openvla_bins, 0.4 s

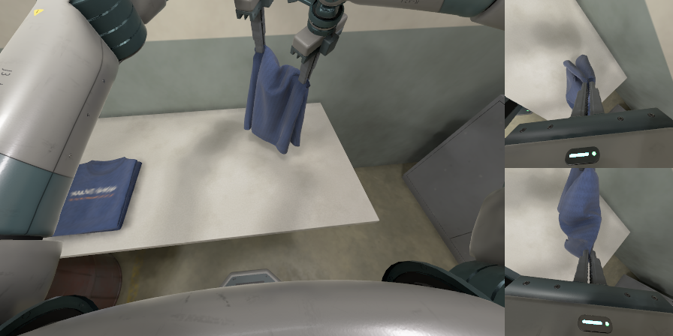R 160 -279 581, 4 23 97, 75 -65 13, 5. L 26 -385 599, 14 34 93, 43 -87 25, 5. Base. Head -5 55. Camera 1560, 0 -57 -82

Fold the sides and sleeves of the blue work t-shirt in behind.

115 137 126 127 116 112 0 100 121 117 138 117 149 0 128 128 128 128 128
